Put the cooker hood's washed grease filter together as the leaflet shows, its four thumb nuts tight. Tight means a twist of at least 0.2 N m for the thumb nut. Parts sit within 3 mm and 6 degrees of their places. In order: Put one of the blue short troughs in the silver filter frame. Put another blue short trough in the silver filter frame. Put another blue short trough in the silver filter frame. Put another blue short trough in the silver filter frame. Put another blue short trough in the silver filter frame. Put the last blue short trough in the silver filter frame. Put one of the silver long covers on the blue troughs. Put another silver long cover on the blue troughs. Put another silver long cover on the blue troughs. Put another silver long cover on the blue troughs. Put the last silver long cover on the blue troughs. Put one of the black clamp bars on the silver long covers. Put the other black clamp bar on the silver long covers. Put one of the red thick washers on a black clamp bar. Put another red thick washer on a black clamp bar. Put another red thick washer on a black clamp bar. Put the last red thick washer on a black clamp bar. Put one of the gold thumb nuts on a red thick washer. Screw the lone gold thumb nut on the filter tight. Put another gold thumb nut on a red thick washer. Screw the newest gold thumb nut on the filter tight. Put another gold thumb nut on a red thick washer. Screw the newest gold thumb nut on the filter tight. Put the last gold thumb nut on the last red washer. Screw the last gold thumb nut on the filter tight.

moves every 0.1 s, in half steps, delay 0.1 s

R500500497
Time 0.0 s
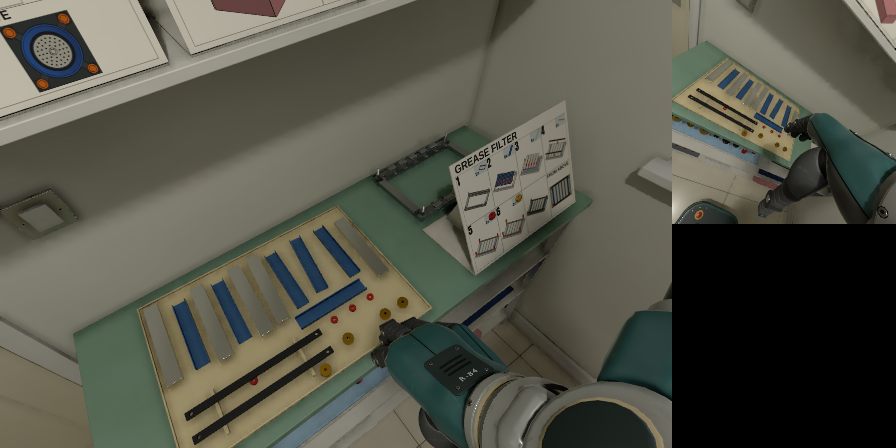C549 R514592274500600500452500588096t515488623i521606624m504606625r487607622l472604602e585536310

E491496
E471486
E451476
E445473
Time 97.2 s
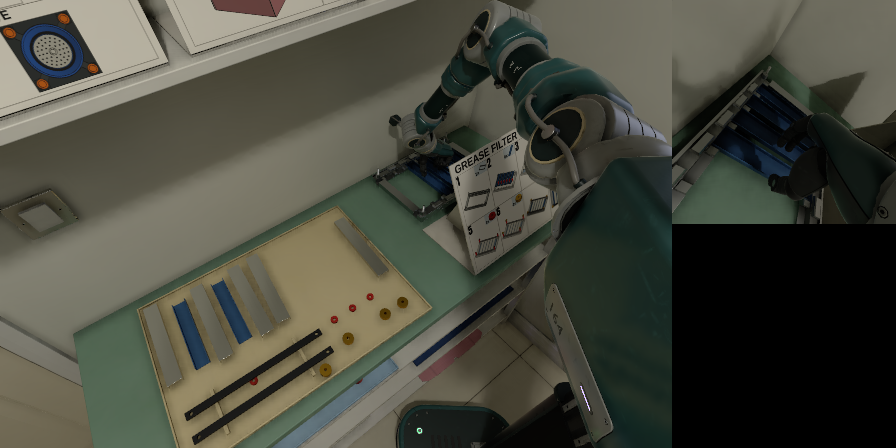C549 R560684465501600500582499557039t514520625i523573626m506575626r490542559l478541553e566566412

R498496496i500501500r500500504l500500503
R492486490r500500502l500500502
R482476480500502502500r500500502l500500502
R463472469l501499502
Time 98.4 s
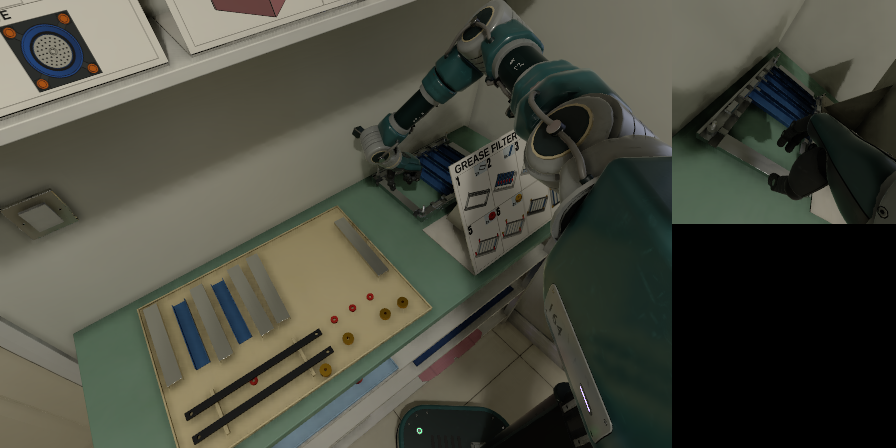C549 R532678442500600500582500557039t515520625i523574626m506574625r490540566l479539559e564566412

R431496442
R433496444
R433498442
R433498442
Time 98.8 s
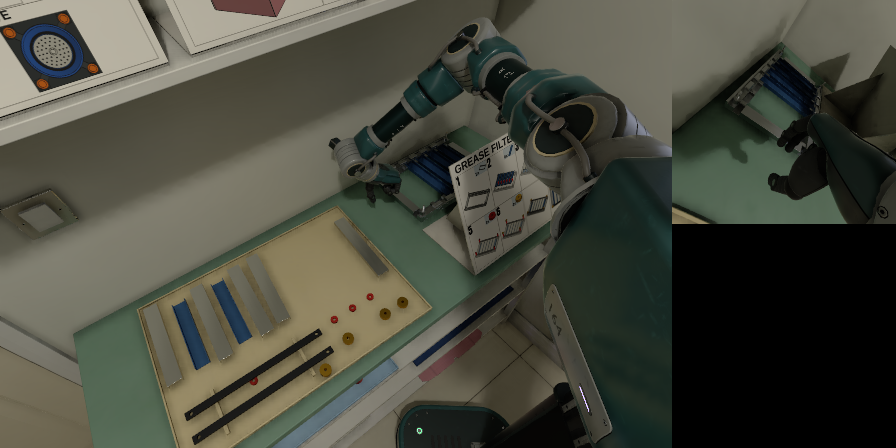C549 R517677430500600500582500557039t515520625i523574626m506574625r490540566l479539559e558573411

R437498443
R453498457
R469498473
R488498486
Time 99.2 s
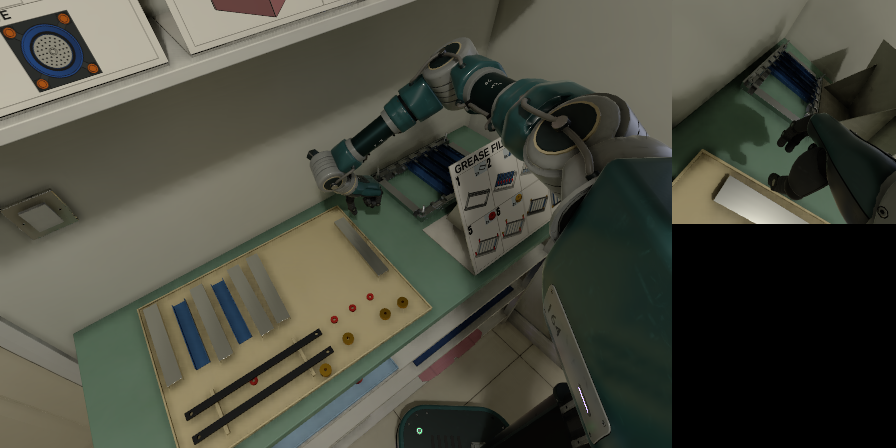C549 R504677420500600500582500557039t515520625i523574626m506574625r490540566l479539559e550580409

hold
hold
hold
hold
hold
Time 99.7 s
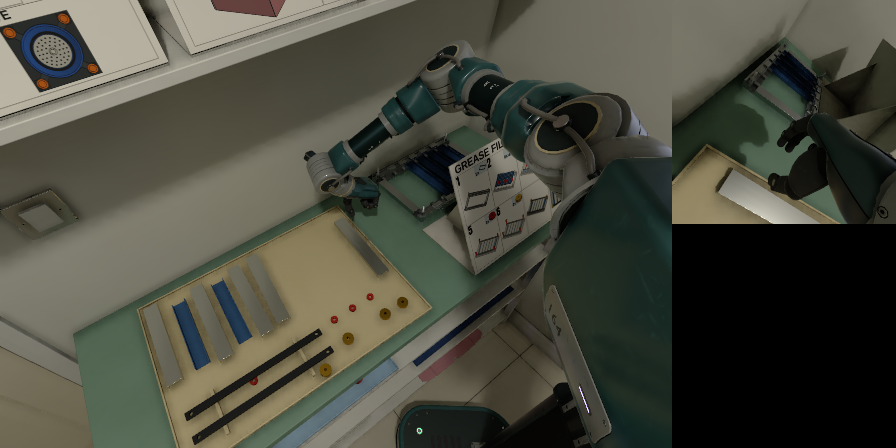C549 R503677419500600500582500557039t515520625i523574626m506574625r490540566l479539559e549580409

R502498498
Re498498502
R502496498
Re506510504
Re510516504
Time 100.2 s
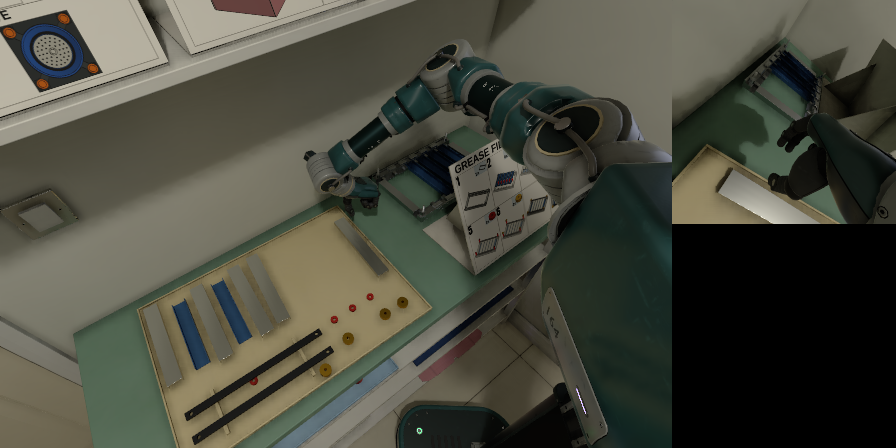C549 R503676419500600500582500557039t515520625i523574626m506574625r490540566l479539559e549580409

Re512520506
Re512520506
Re512524506
Re512524504
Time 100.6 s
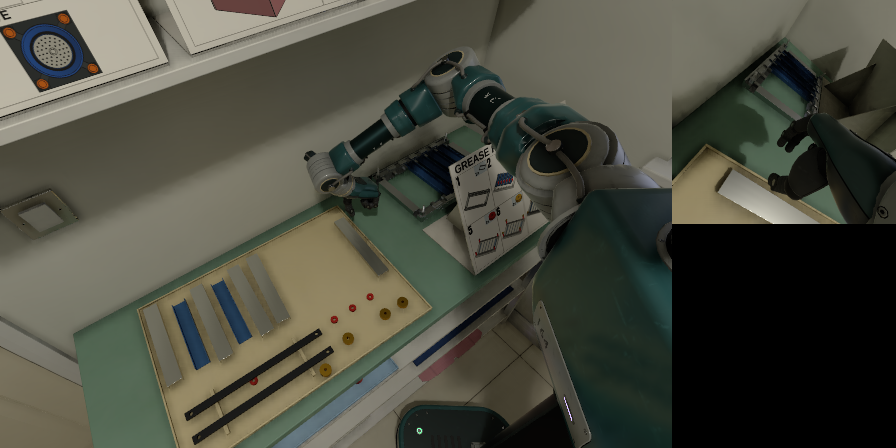C549 R503677419500600500582500557039t515520625i523574626m506574625r490540566l479539559e551584410

Re510522504
Re512524504
Re512526504
R502500498e510524502
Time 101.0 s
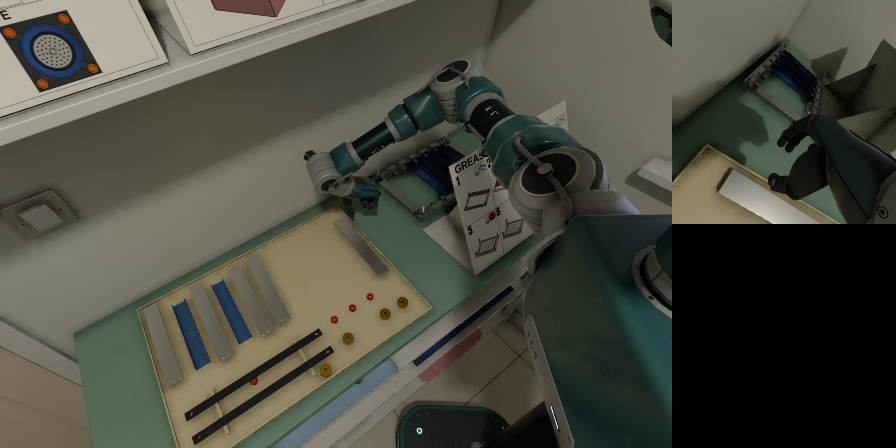C549 R503677419500600500582500557039t515520625i523574626m506574625r490540566l479539559e554589411

Re508518502
Re504514502
hold
hold
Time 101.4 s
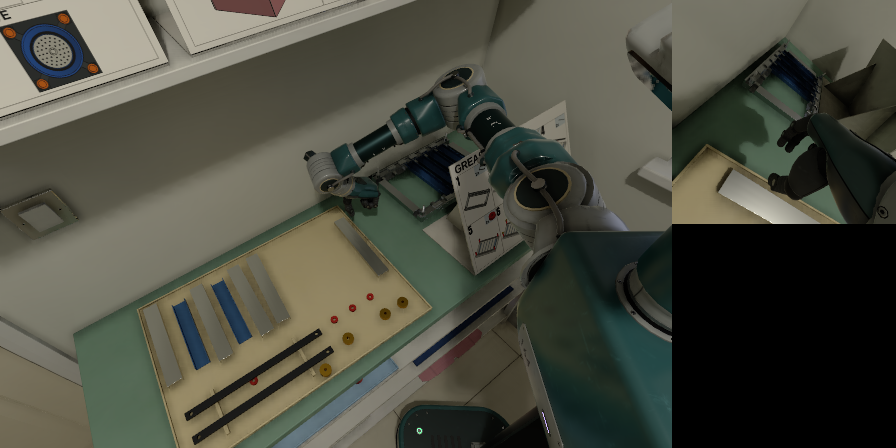C549 R503677419500600500582500557039t515520625i523574626m506574625r490540566l479539559e556593411

hold
hold
hold
B502501500
B509507500
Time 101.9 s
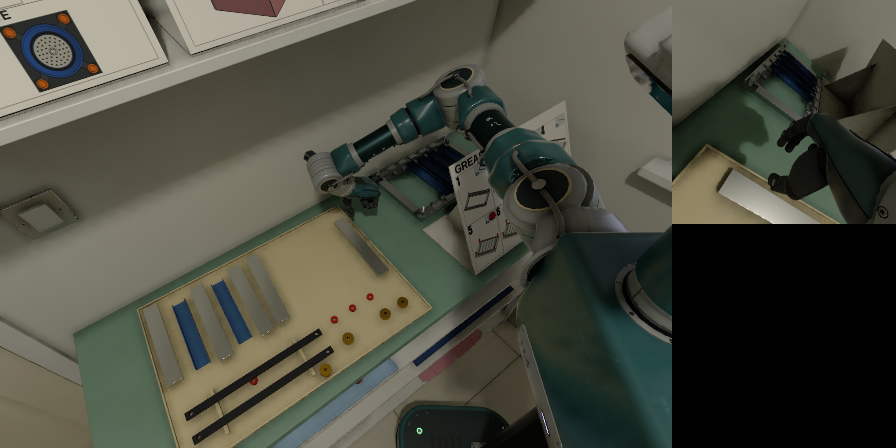C549 R503677419500600500582500557039t515520625i523574626m506574625r490540566l479539559e556593412

B519515500
B530523500
B540529501
B546534501
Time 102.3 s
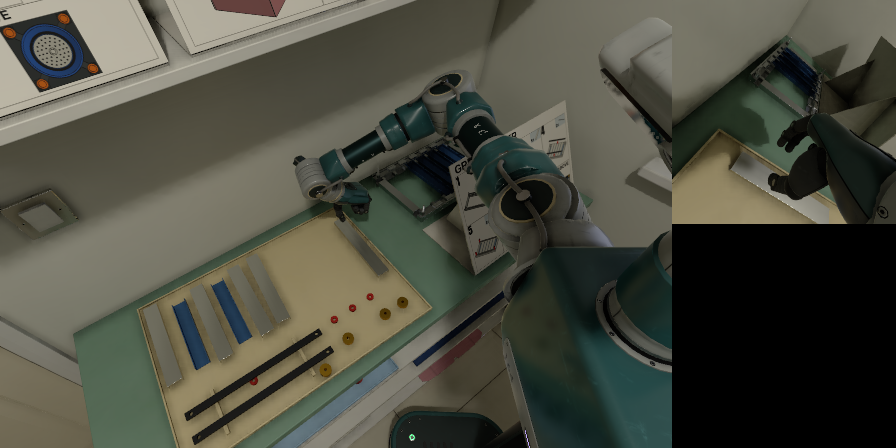C549 R495676413500600500582500557039t515520625i523574626m506574625r490540566l479539559e549593406

B550537500
B551538500
R504500500 B550537500
B546535500
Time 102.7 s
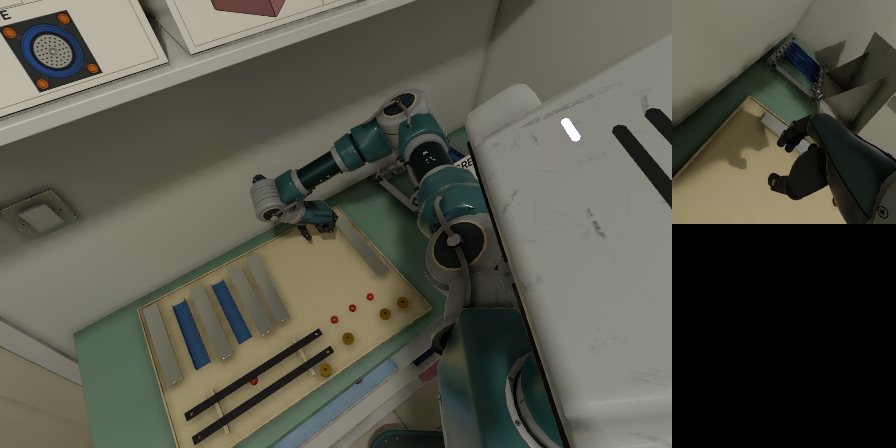C549 R472677397500600500582500557039t515520625i523574626m506574625r490540566l479539559e527593392

B541531500
B533524500
B523517500
B512509500
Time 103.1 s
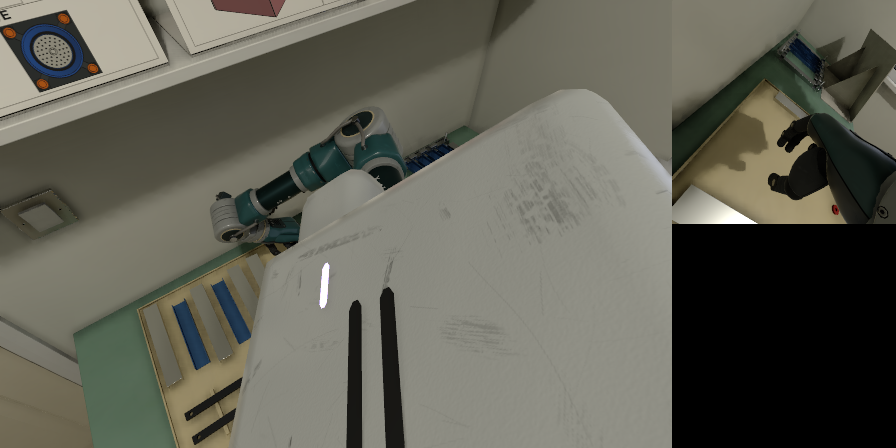C549 R455677386500600500582500557039t515520625i523574626m506574625r490540566l479539559e509593379

hold
hold
hold
hold
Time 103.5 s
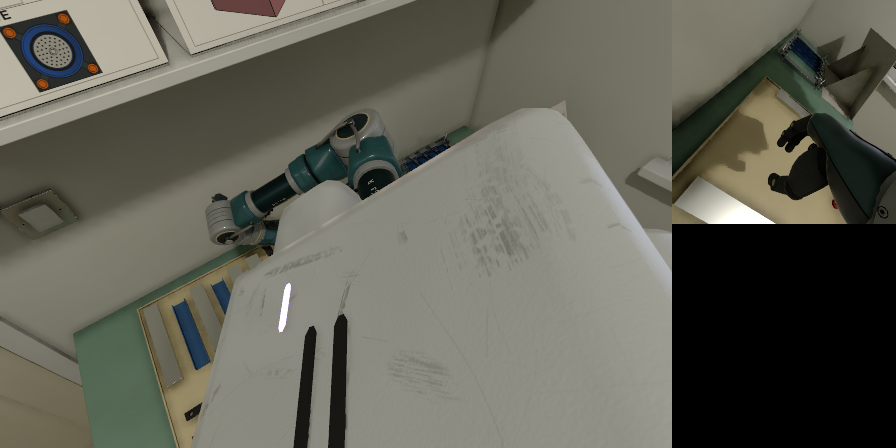C549 R454677385500600500582500557039t515520625i523574626m506574625r490540566l479539559e506592377

hold
hold
hold
hold
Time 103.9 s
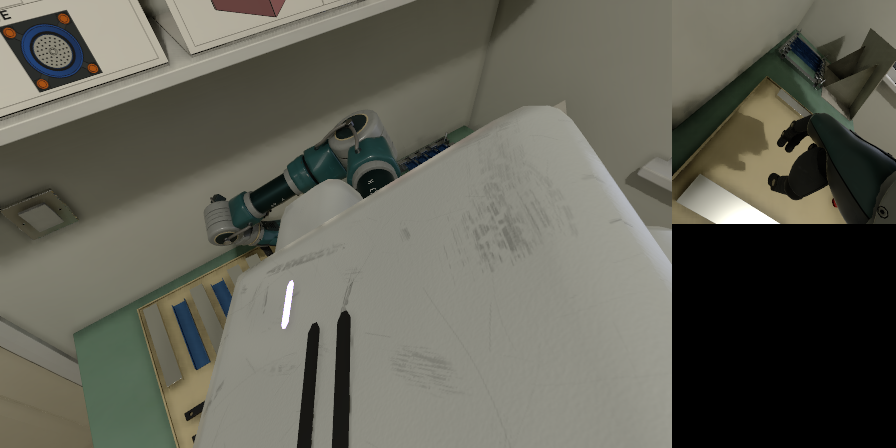C549 R453677385500600500582500557039t515520625i523574626m506574625r490540566l479539559e506593377

R490500486
R475502471
R457504451
R445504439
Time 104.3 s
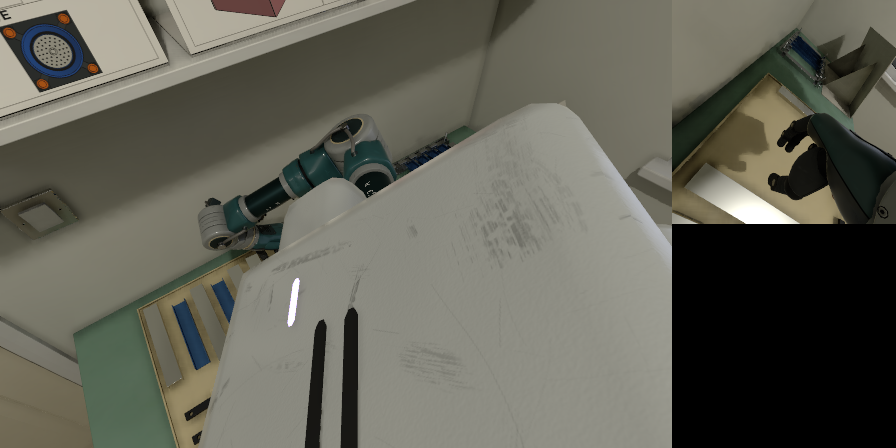C549 R450677381500600500582500557039t515520625i523574626m506574625r490540566l479539559e503594376

R438504431500502500500
R438504429
R441506431
R441508433
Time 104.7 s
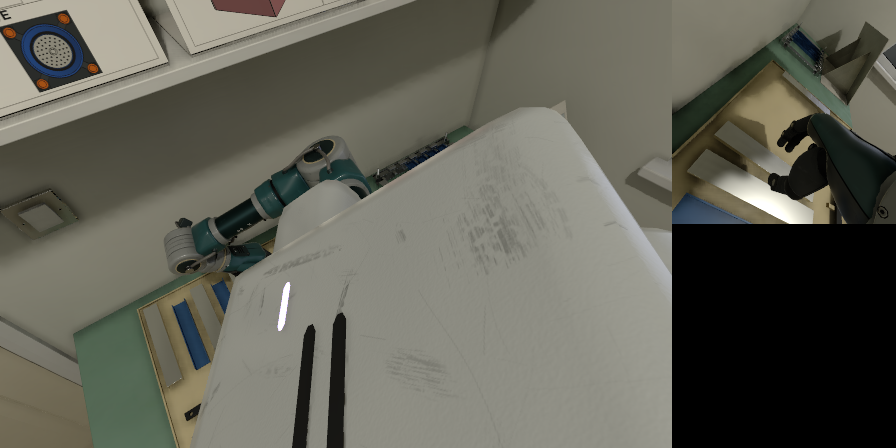C549 R436678367500600500583500556039t515520625i523574626m506574625r490540566l479539559e491602372

R441514435
R445522439e433522461
R459524457e447508469
R475518477
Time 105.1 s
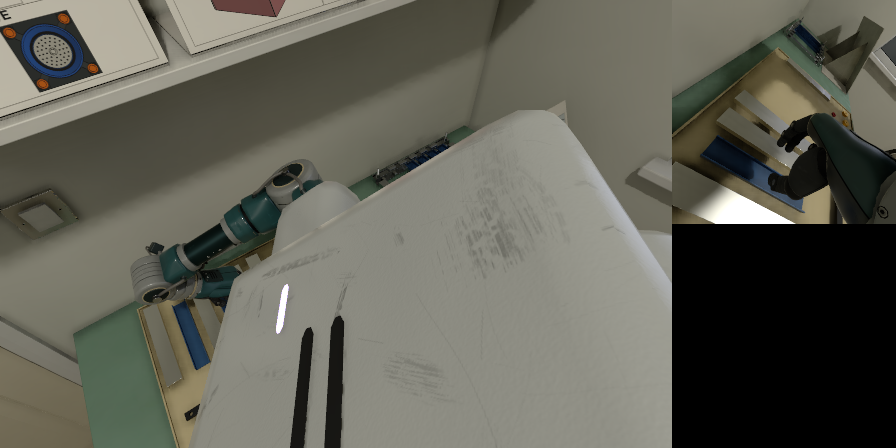C549 R423682354500600500583500556039t515520625i523574626m506574625r490540566l479539559e477608365

R492510490
hold
hold
hold
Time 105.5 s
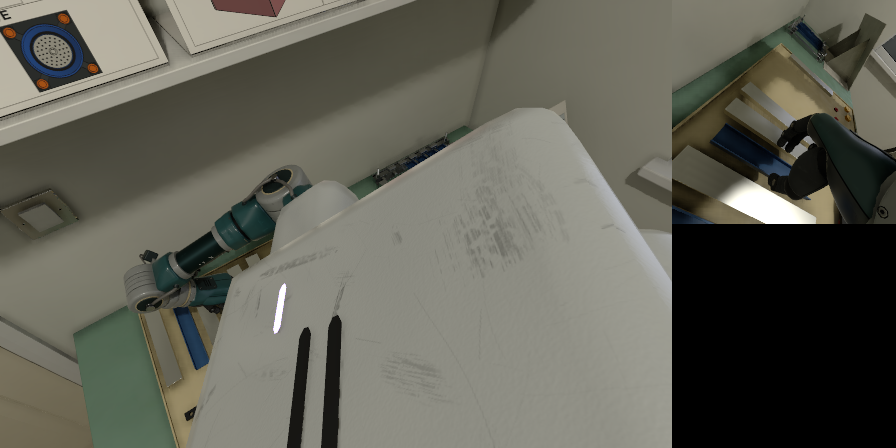C549 R421684352500600500583500556039t515520625i523574626m506574625r490540566l479539559e472609362

hold
R502502500
R500504502
R498506502500502500500
R498508500
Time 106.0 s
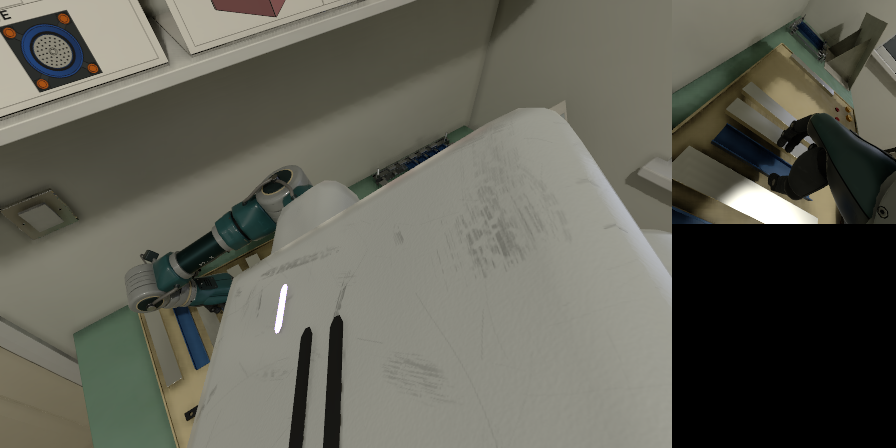C549 R421685353500600500583500556039t515520625i523574626m506574625r490540566l479539559e472609362

R498510500
R500510500
R502508498
R502510498
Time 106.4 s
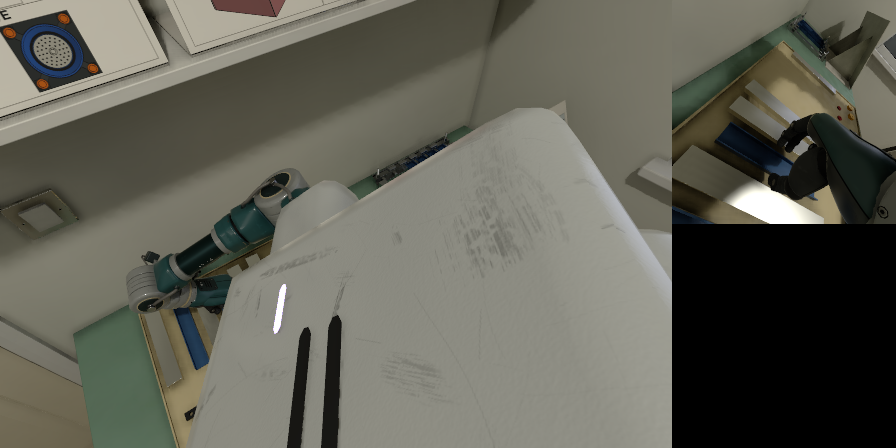C549 R420688353500600500583500555039t515520625i523574626m506574625r490540566l479539559e472610361

R502510498
R502506498
R502504498
hold
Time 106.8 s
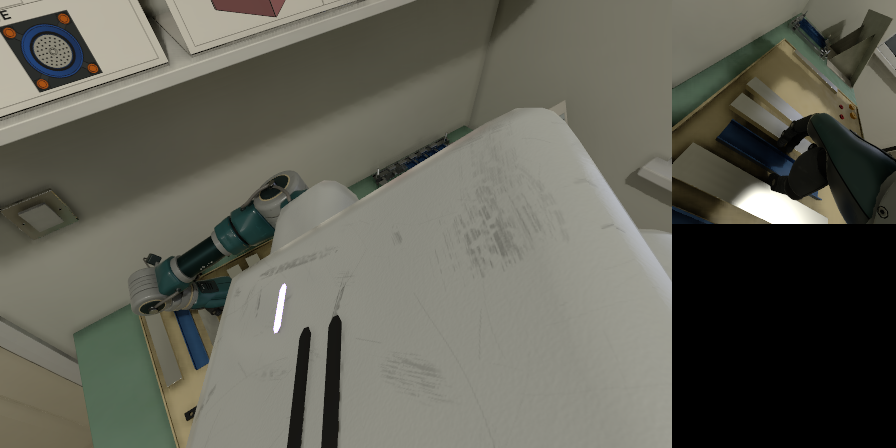C549 R420689353500600500583500555039t515520625i523574626m506574625r490540566l479539559e471611361

hold
Rt500499500
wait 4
R504498500t500497500i500502500m500503500
R506498502t500495500i500505500m500505500
R506498502i500504500
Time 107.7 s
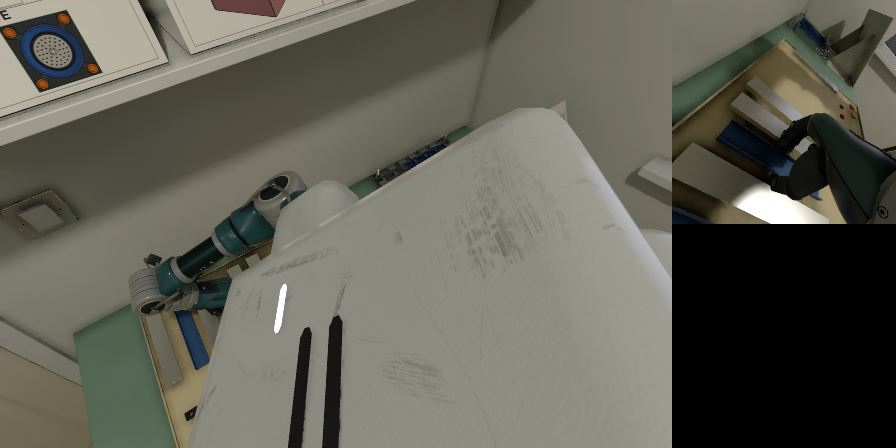C549 R420690353500600500583500555040t515519625i523574626m506574625r490540566l479539559e471611361

R506500502
hold
Rm500501500
hold
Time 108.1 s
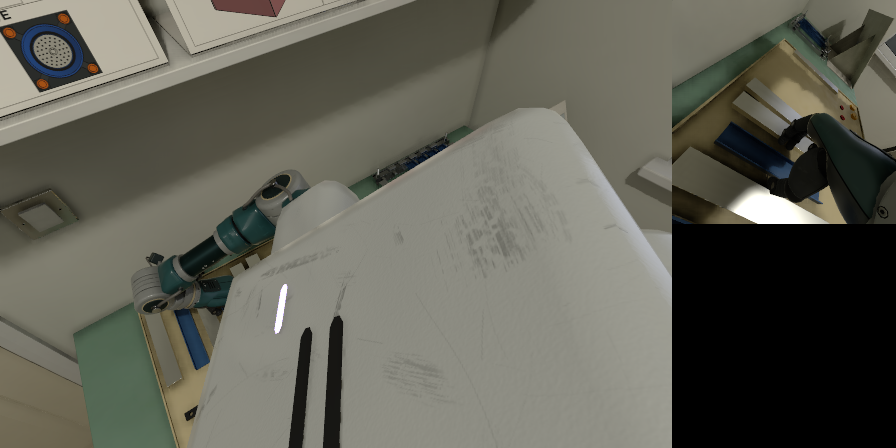C549 R421690354500600500583500555048t515515625i524578626m506578625r490540566l479539559e472611361

hold
R500498494t500502500i500499500m500499500
R498500492t501506499i500497500m500498500r500500499
Rt501511498i500495499m500496499r500500497l500500498
R500502498t501515498i500492499m500493499l500500497
R502504498t501513498i500493499m500493499r500500497l501500497
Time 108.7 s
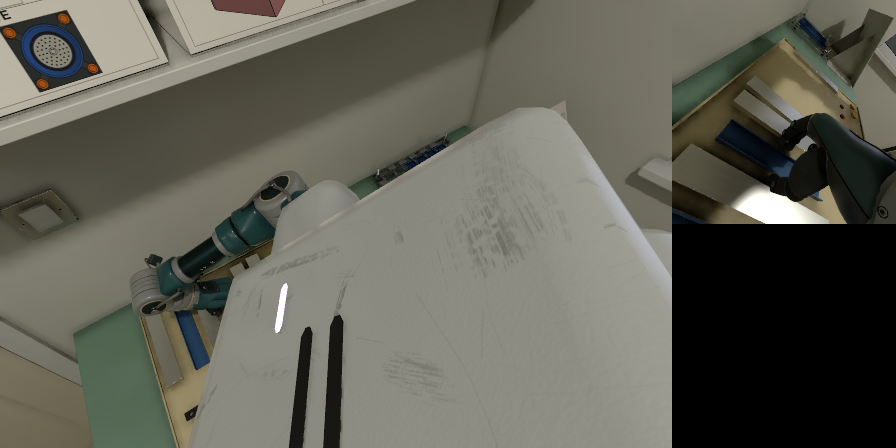C549 R421690353500600500583500556040t516521624i523575625m506576625r490540565l479539559e471611361

R504506498t499494501i500501501m500500501r500500502l500500502
Rt499491501r500500502l500500502
Rt499490501i500502500m500502501l500500503
Rt500496501r500500501l500500501
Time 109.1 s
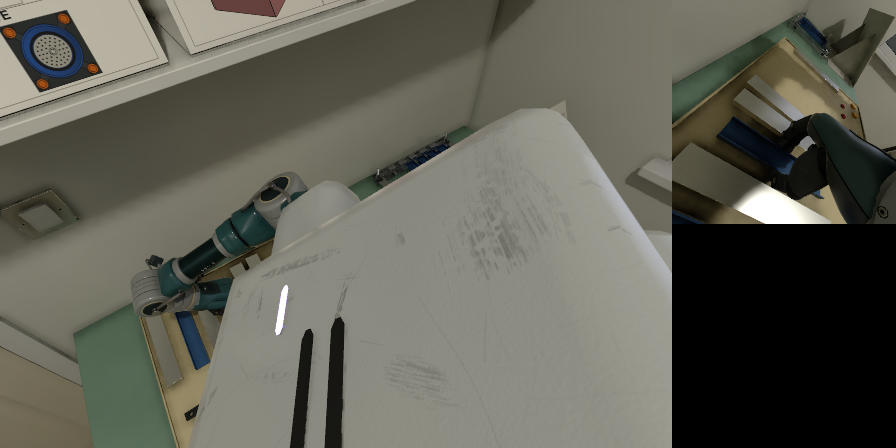C549 R421691353500600500583500555036t515522624i524574626m506573625r490540565l479539559e471612360

Rt500500501
Rt500502500
Rt500504500i500498500m500497500
Rt500507499i500492500m500495500
Ri500491500m500495500
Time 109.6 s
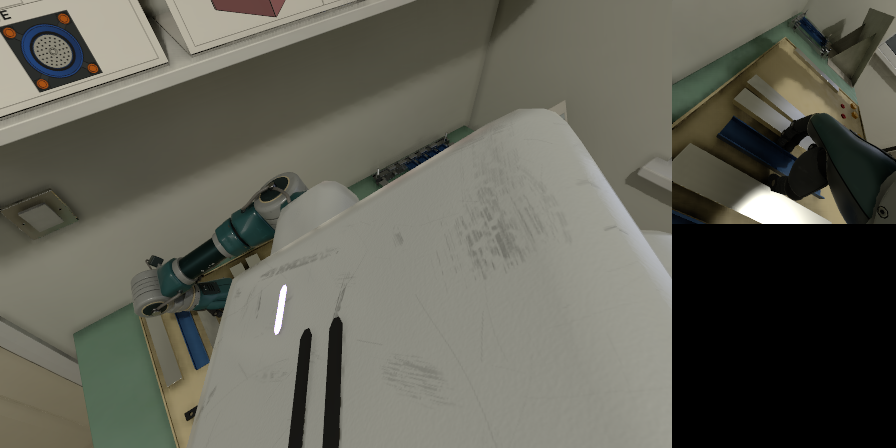C549 R421691353500600500583500555039t515520625i524574625m506574625r490540566l479539559e471612360

Rt500505500i500496500m500495500
Rt500501500i499500500m500499500
Rt501507499i499498499m500498499r500500499l500500499
Rt501512497i499495499m500495498r500500497l500500497
Rt501515496i500493498m500493497l501500497
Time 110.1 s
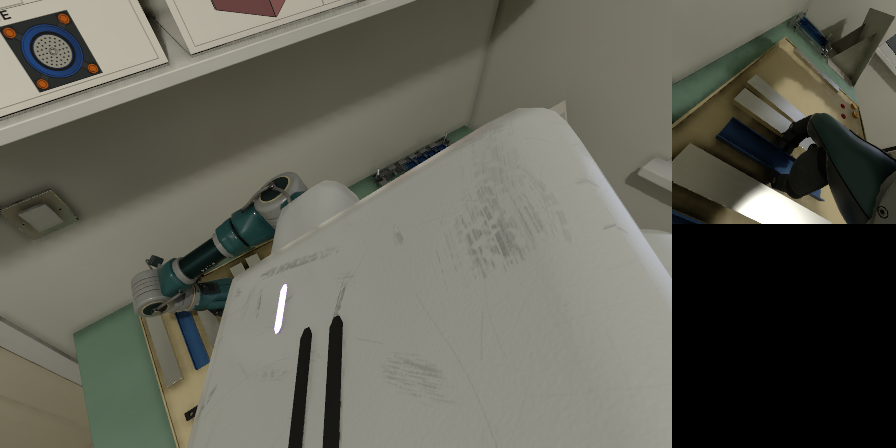C549 R421691353500600500583500555031t515523625i523569625m506569626r490540565l479539559e471612360

Rr500500497
Rt501514497i499491498m500492498r500500497l501501497
hold
R502496498i499492499r500500497l500500498
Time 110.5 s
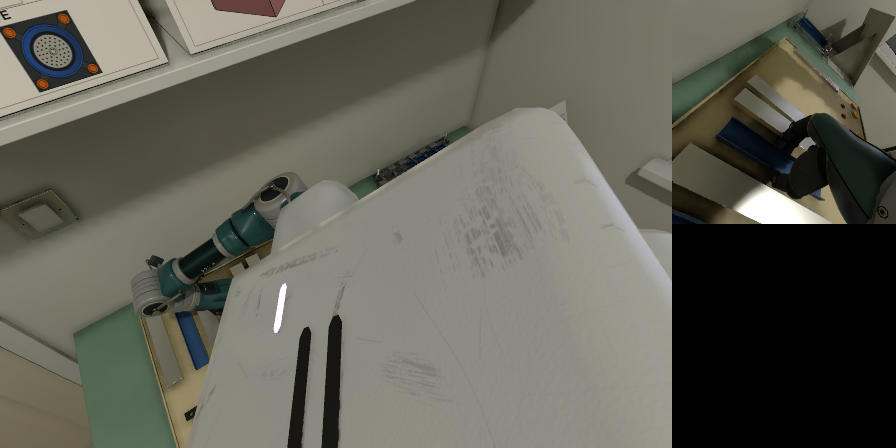C549 R421691353500600500583500555029t515524624i524568625m507569625r490540561l479539555e471612360

R502484500m499493498r500501497l500500498
R504466502
R510448512
R520438522i499493498r499501498l500501499
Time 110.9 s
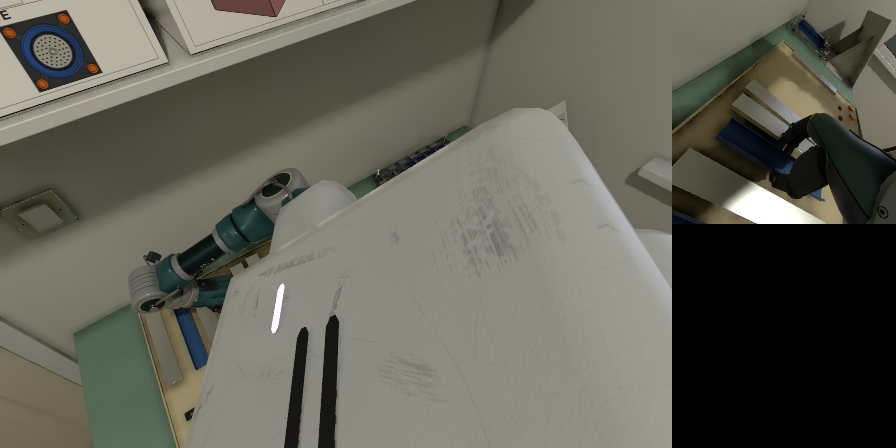C549 R421687354500600500583500556029t515524624i524568626m506568626r491541558l479540553e472610362

R537450531
R551472539
R561490545r500501499l500501499
R563496547
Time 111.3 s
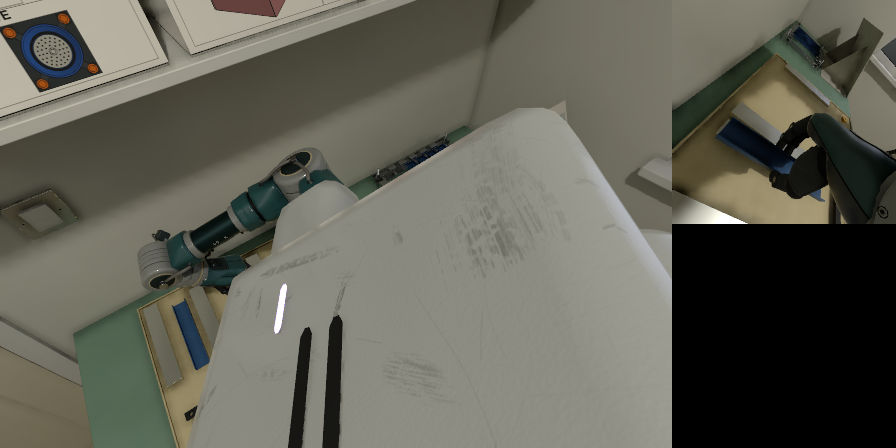C549 R429678362500600500583500555029t515524624i523568625m506568625r490541557l479541552e480604368

R565498549
R565496549
R565496549
R565496549
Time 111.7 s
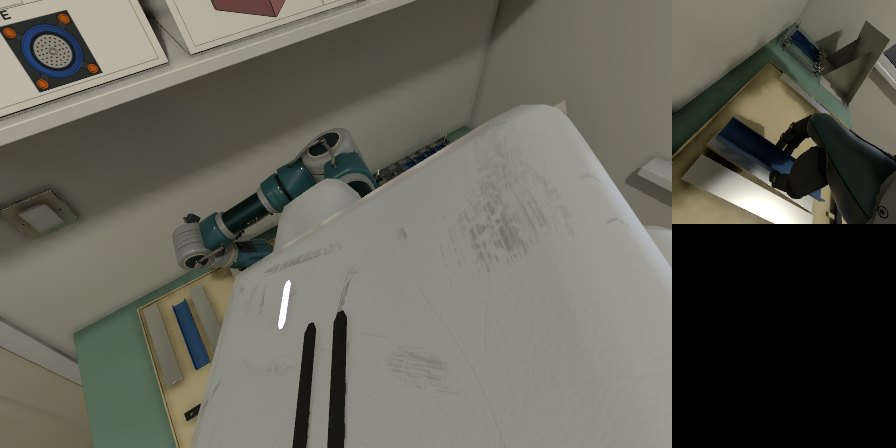C549 R443678372500600500583500556029t515524624i523568625m506568625r490542556l478541551e493599374

R565496549500498498500
R565496549
R563498549
R563498551
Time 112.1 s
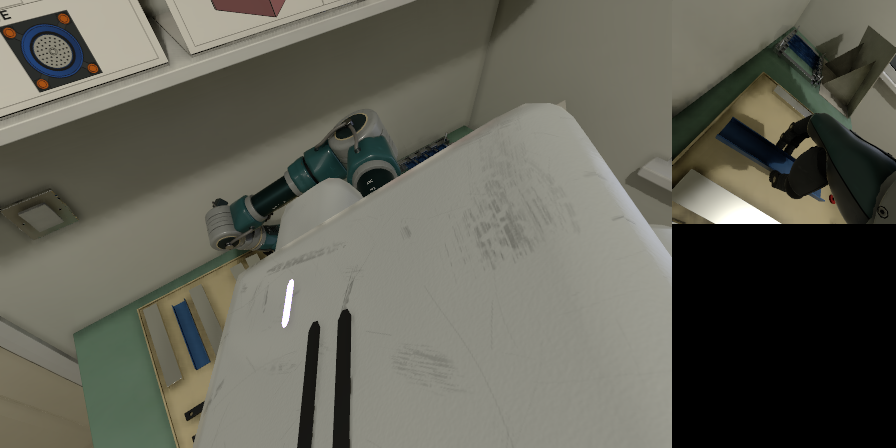C549 R456678383501600500583500556029t515524624i523568625m506568625r490542556l478541551e506593377

R565496553
R565496553
R565496549
R565496547
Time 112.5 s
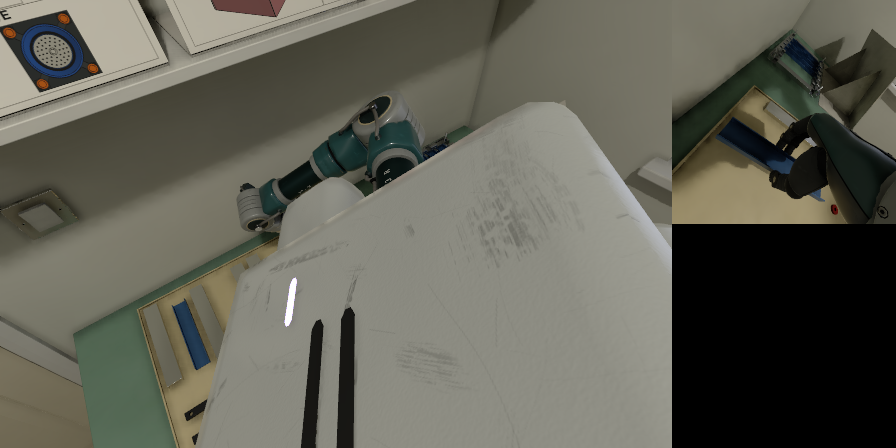C549 R470678395501600500583500556029t515524624i523568625m506568625r490542556l478541551e516585378

R565496547
R565498549502498500500
R563498549e536480495
R561498549
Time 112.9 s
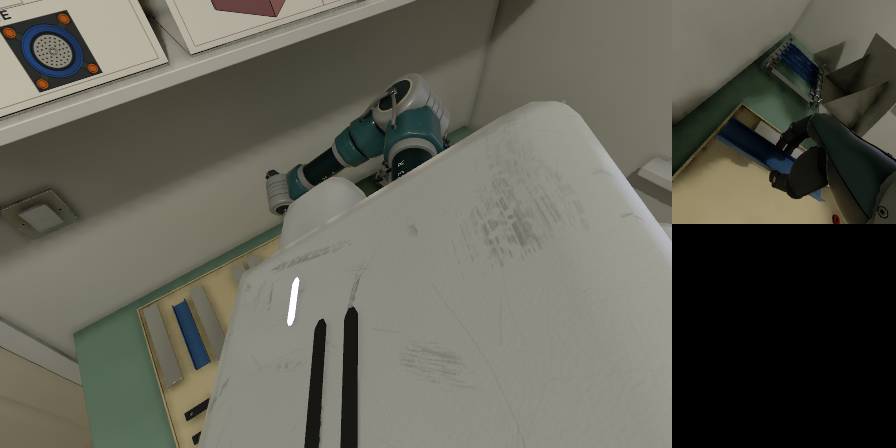C549 R484677405501600500582499557029t515524624i523568625m506568625r490542556l478541551e525578377

R561496549
R565496551
R565496551
R561496549
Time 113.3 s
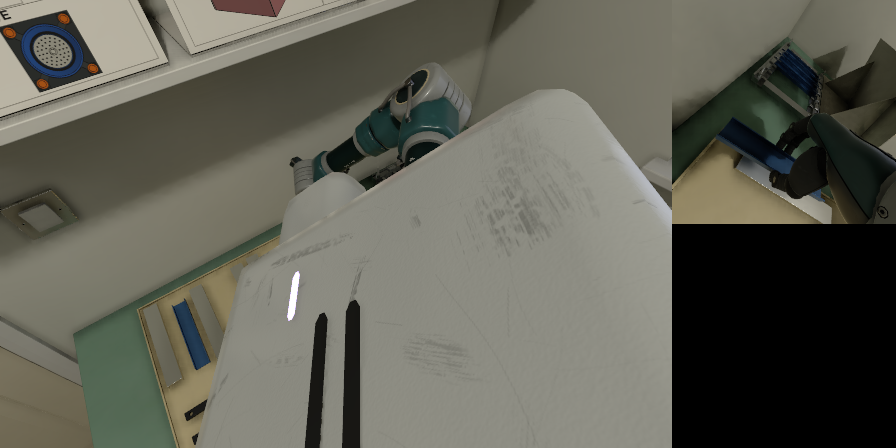C549 R497677416501600500582499557029t515524624i523568625m506568625r490542556l478541551e531574376

R563498547
R565500547
R565498547
R561498549
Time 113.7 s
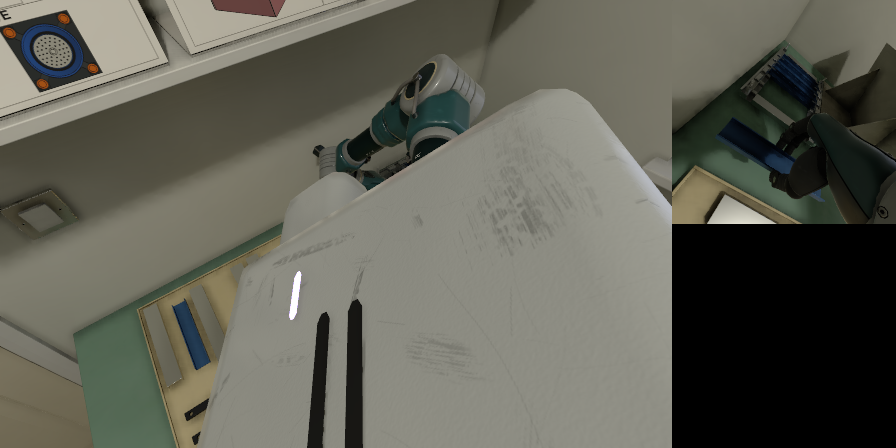C549 R510677427501600500582500557029t515524624i523568625m506568625r490542556l478541551e535570374

R561500549
R563502549e504510500
R565502547t500515496r500501500
R563502547
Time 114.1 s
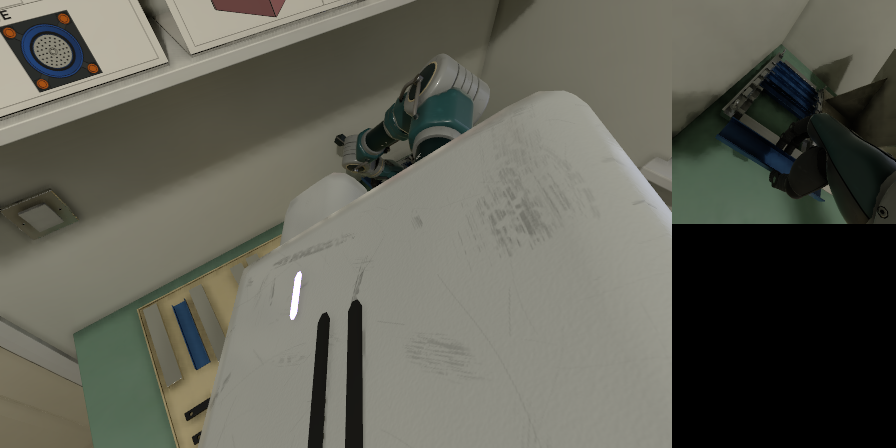C549 R524678438500600500582500557029t515524624i523568625m506568625r490542556l478541551e536570374

R563500547
R561500547
R559504547
R557508545500500500500
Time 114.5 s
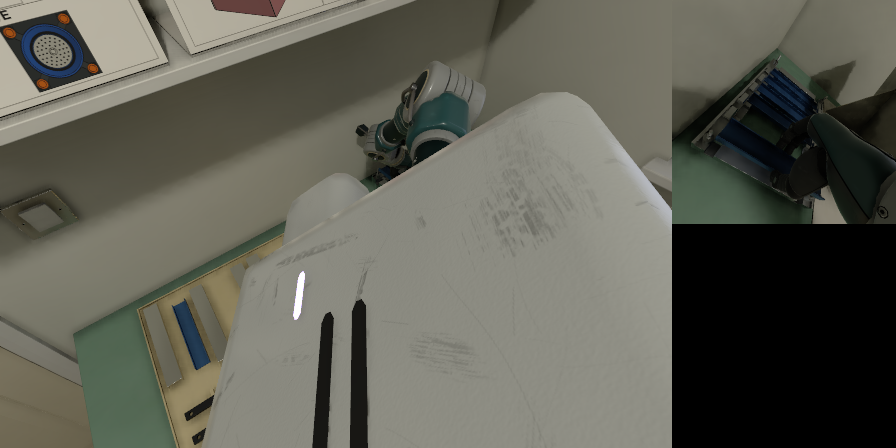C549 R538679448500600500582500557029t514524624i523568625m506568626r490543556l478541551e536572374

R557518541
R551526531
R530526517
R510518508
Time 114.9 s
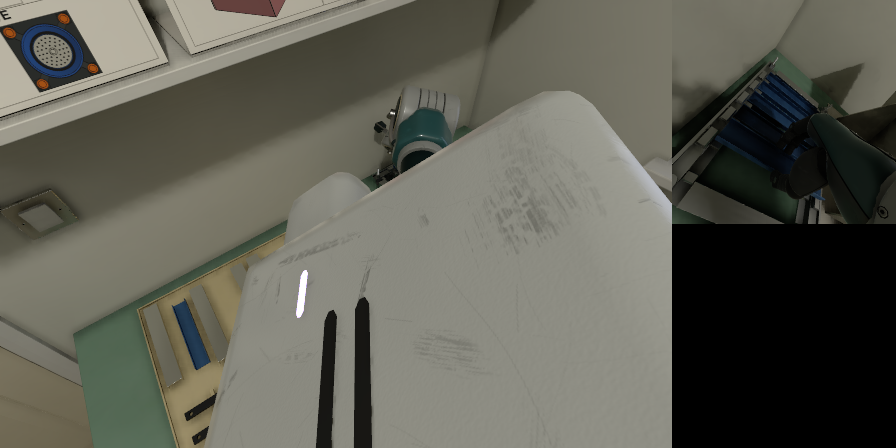C549 R550684457500600499582500557029t514524624i523568625m506568626r490543556l478541551e530581376

R500508498
hold
hold
hold
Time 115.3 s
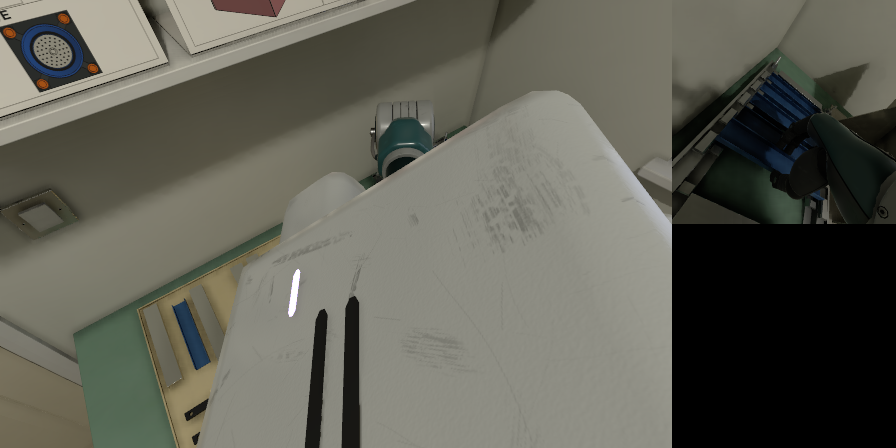C549 R550686459500600500582500557029t514524624i523568625m506568626r490543556l478541551e523586377

hold
hold
R500496488
R500496486
R500498488t502514497
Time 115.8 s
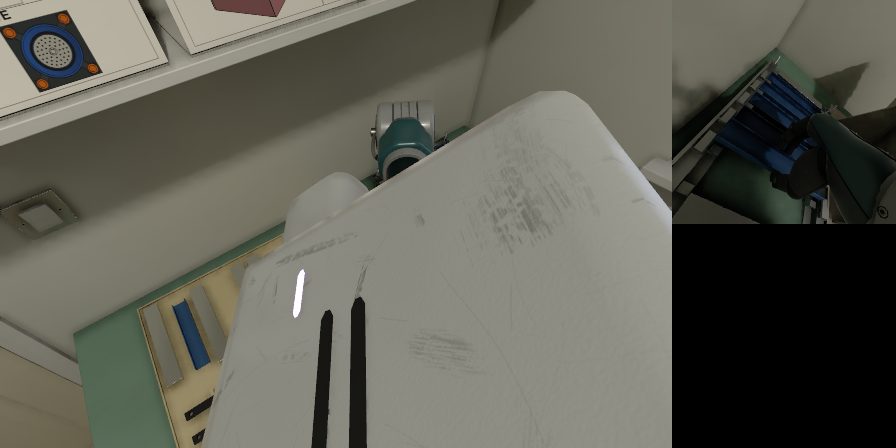C549 R550687458500600500582500557029t514524624i523568625m506568626r490543556l478541551e523586377

R500500490
hold
R496496490
hold
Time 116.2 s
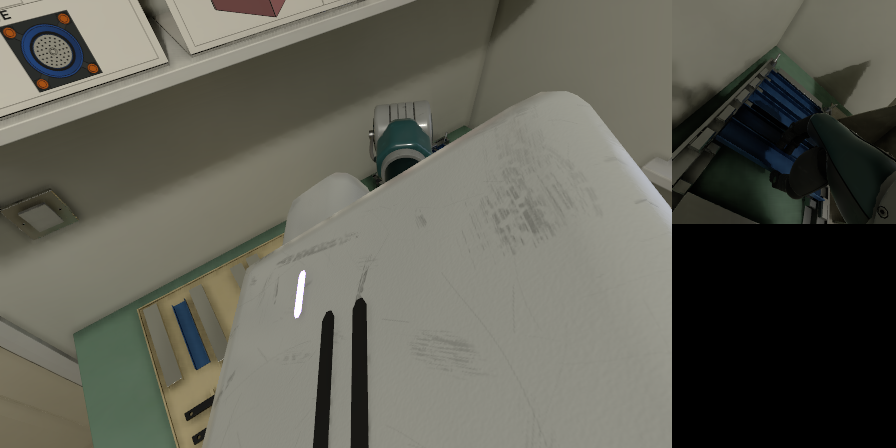C549 R551688458500600500582500557029t515524624i523568625m506568626r490543556l478541551e522587377

hold
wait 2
R498494492
hold
R498494492500498500500
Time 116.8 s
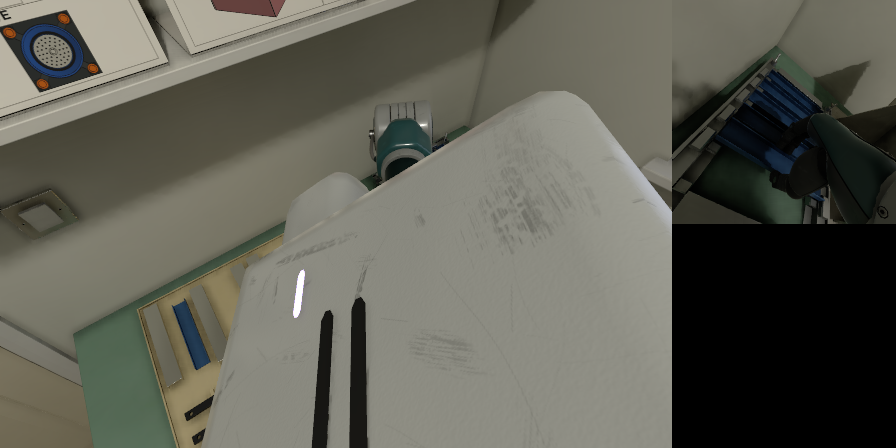C549 R551688458500600500582500557029t515524624i523568625m506568626r490543556l478541551e522587377

R496496492
R496498490
R496498490
hold
